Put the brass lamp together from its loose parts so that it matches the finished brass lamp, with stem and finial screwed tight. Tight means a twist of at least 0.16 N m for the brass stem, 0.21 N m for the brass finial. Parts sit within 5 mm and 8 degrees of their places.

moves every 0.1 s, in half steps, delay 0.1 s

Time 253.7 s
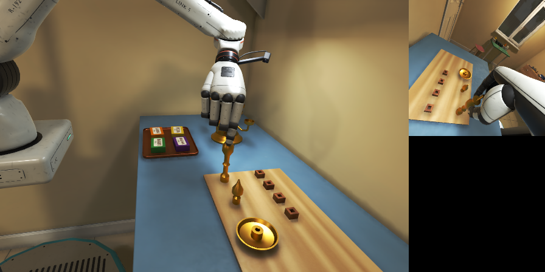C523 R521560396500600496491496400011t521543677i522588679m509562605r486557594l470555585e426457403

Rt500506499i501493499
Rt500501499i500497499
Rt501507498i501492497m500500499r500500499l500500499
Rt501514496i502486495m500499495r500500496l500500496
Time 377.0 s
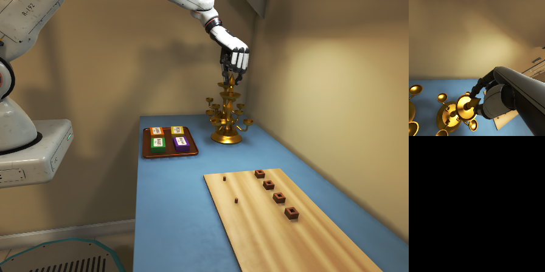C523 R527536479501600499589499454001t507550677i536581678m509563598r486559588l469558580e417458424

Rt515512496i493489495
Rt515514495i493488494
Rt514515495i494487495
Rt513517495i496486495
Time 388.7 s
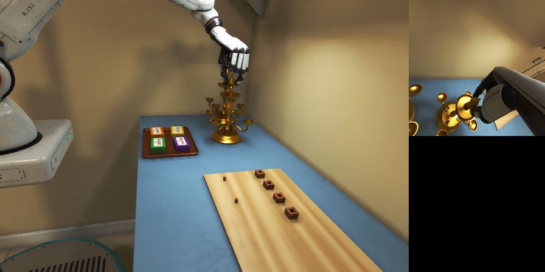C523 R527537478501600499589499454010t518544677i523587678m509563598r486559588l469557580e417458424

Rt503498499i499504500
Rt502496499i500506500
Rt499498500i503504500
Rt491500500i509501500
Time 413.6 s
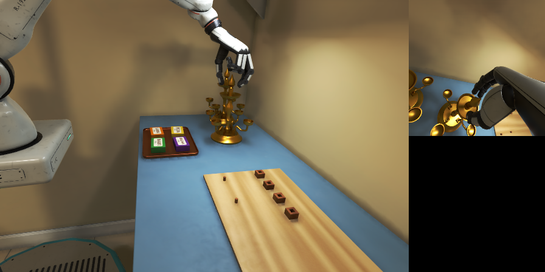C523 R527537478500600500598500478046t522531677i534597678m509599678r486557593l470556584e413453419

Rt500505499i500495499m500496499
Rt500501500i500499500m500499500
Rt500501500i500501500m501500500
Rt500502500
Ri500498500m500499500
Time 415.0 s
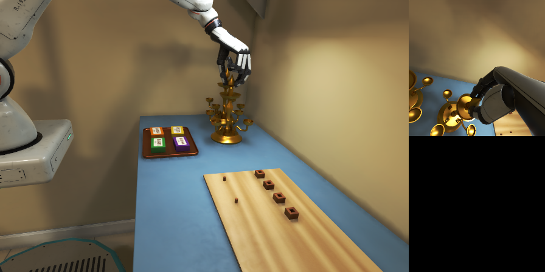C523 R527537478501600500598500478021t522542677i534584679m509586678r486557593l470556584e413453419

Rt504540484i497481492m499483492r500500496
Rr500500496l501501496
Ri496481493r500500496l501501497
Rr500501496l500501497
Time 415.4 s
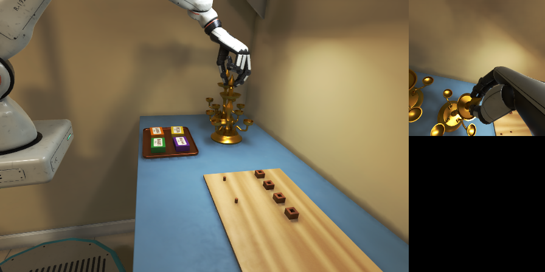C523 R527538478500600500598500478017t522546676i535583678m509586677r486557588l470557579e413453419

Rr500501496l500501497
hold
R499496496500506500500r500501496l500501497
R499498496501516502500
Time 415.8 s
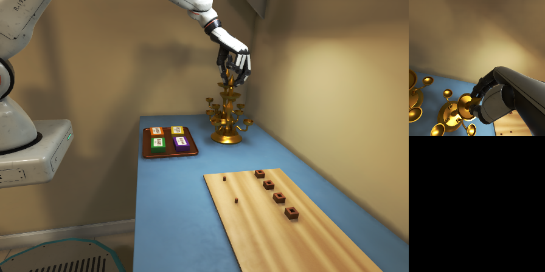C523 R527538479500600500597500478017t521546676i534584678m509586677r486558584l470558576e413453419

R499498496501522502500r499501497l500501497
R501496496500522500500
R501496496500524500500t507538485m499482492r499502498
R499498496500524500500
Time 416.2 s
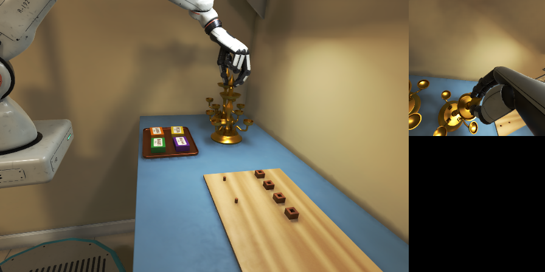C523 R527538479500600501593500463017t518546676i534582678m509587677r486559580l469559572e416456422

R498498494500524500500
R498498494498524501500
R498498494498520501500t512538485
R496498495501514502500
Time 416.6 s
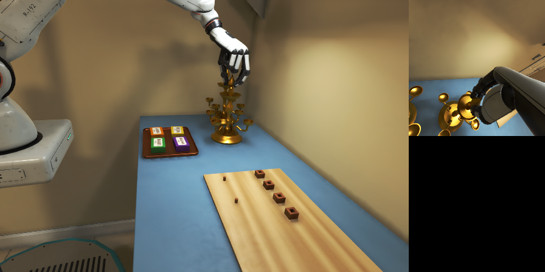C523 R528538479501600501585499448017t516547676i534581677m510588678r485561579l469559572e418460426

R496498495501510502500
R497498497500498500500t514538485m498479491
hold
hold
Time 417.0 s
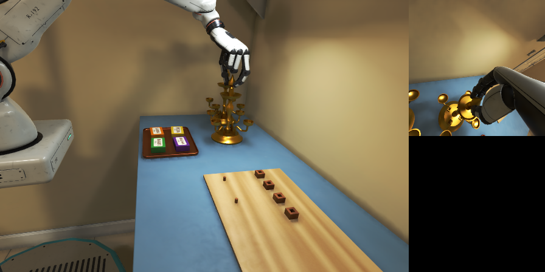C523 R528538479501600501584499446016t516547676i534581677m510588678r485561579l469559572e418460426

Rt515538485
hold
Rt510524492i498490496m499487495
Rt502504499i500498499m500498499
Rt500499500i500501500m500501500
Rt500499500i499501500m500501500
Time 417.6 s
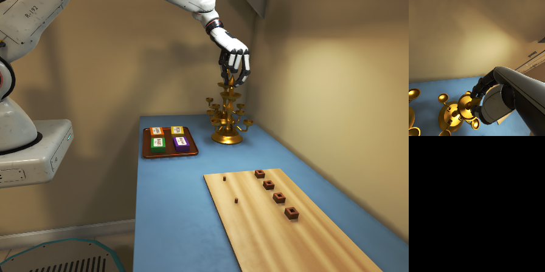C523 R528538479501600501584499446020t516545676i535583678m510590678r485561579l469559572e418460426

Rt500498500i499502500m500501500
Rt500498500i499502500m500501500
Rt502493500i500509500m500506500r500499502l501498503
Rt503489500i500517499m499513499r500499505l500498505
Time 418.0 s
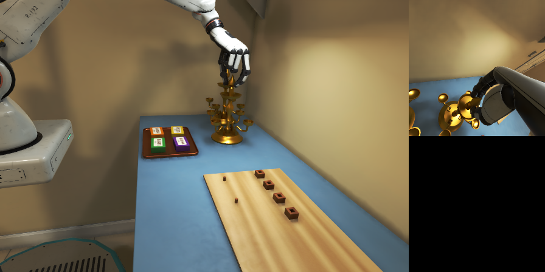C523 R527538479501600501584500446027t516542676i534588678m510593678r485560580l469559573e418460426

R499498498t504485501i500521500m499516500r501496507l501497505
Rt503486500i500516500m499514500r500498508l501498506
Rt502491500m500506500r500500506l501500505
Ri500502500r500501505l500500504
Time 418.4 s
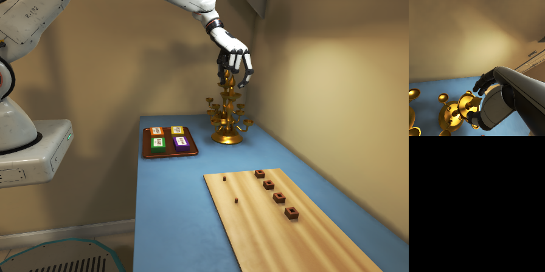C523 R528538479501600501584500446062t521526676i534609678m509610678r486557589l469556580e418460426

Rr500500503
Rr500500503l500500502
R497488497r500499502l501500502
R496466495
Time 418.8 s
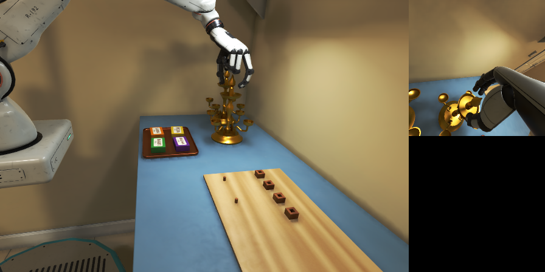C523 R528538479501600501584500446065t521524676i534610678m509610678r486558593l469556583e418460426

R496446493
R493438492503498497500
R488442489509494495500
R479456479519492492500
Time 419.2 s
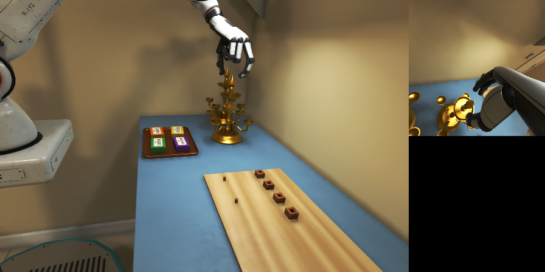C523 R526525478503600504585500448065t521524676i534610678m509610678r486557594l470556584e414456422

R469468472524490491500
R454474466528490490500
R445476462530488489500
R437476456530486489500
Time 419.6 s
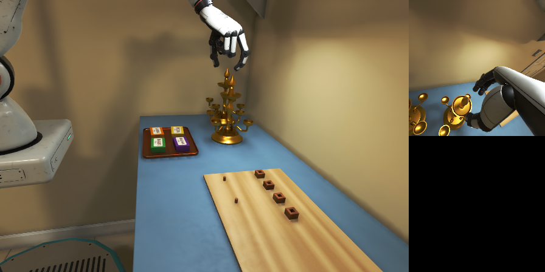C523 R518519473510597524590502456065t521524676i534610678m509610678r486557594l470556584e398442407

R432476454526486488500
R426476449526484488500
R429476450524486491500
R440480459517490493500
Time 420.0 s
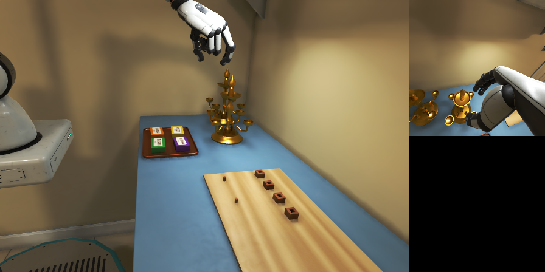C523 R503514464515589544594501466065t521524676i534610678m509610678r486557594l470556584e375436390

R459486475509492495500
R480494489
hold
hold
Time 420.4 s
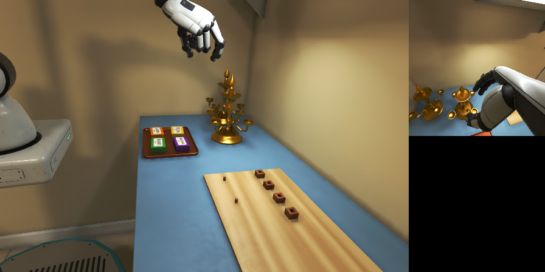C523 R497512462516586548595500470065t521524676i534610678m509610678r486557594l470556584e368436385

hold
hold
hold
hold
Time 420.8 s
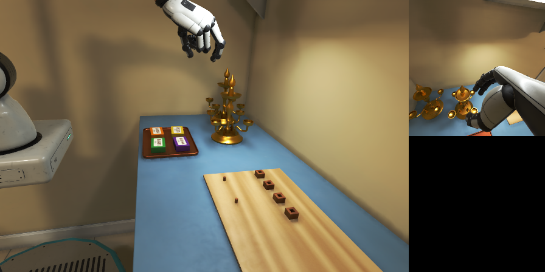C523 R497512462515586548595500470065t521524676i534610678m509610678r486557594l470556584e368436386

hold
hold
hold
hold
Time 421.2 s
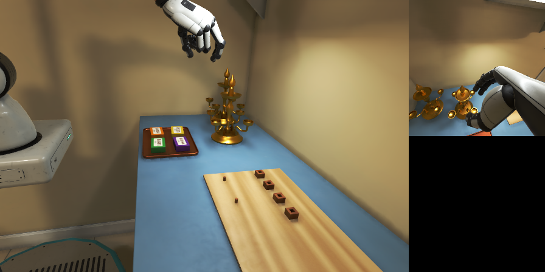C523 R497512462515586548595500470065t521524676i534610678m509610678r486557594l470556584e368436386

hold
hold
hold
hold
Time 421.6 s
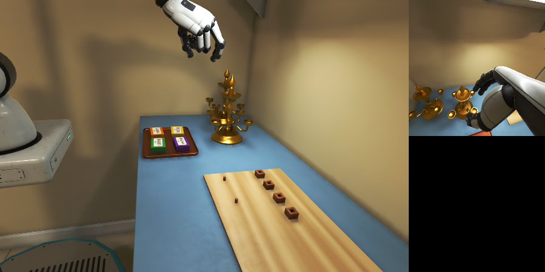C523 R497512462515586548595500470065t521524676i534610678m509610678r486557594l470556584e368436386

done
